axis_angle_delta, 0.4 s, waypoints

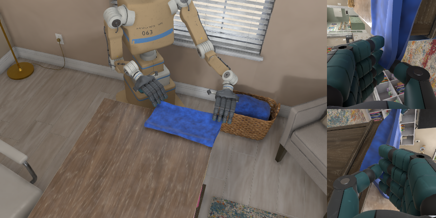R 554 -181 820, 90 27 -34, 36 -3 93, 0, tips 0 -11 178, 43 5 183, 14 5 183, -14 5 183, -43 5 183. L 849 68 821, 70 -63 -34, -30 18 -94, 0, tips 0 13 180, 43 -5 183, 14 -5 183, -14 -5 183, -43 -5 183. Camera 1728 -751 2145, -61 31 -73, 45 89 0

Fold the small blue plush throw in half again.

right position: -0.2 0.3 -1.4; gripper: 0.0; thumb: 0.0 2.1 -1.0; index: 0.0 -1.0 -0.4; middle: 0.0 -1.0 -0.4; ring: 0.0 -1.0 -0.4; little: 0.0 -0.9 -0.4
left position: 0.2 -0.1 -0.2; thumb: 0.0 -2.3 -1.2; index: 0.0 1.0 -0.5; middle: 0.0 1.0 -0.5; ring: 0.0 1.0 -0.5; little: 0.0 1.0 -0.5
